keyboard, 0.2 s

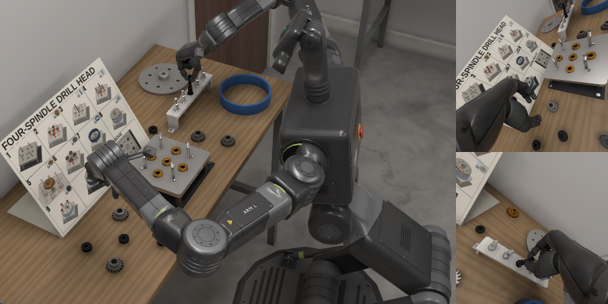R -122 1271 1688, 0 100 0, -90 0 45, 0, tips 15 36 124, 16 55 125, 6 44 68, -10 40 60, -21 39 54. L -294 1249 1199, 0 100 0, 37 0 -93, 34, tips 15 -22 124, 24 -71 125, 6 -71 125, -10 -40 66, -21 -39 60. Camera 1391, 0 68 73, 100 0 0

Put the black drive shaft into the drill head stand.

R> r3 w1 middle 0 0 -1 ring 0 1 -1 little 0 1 -2
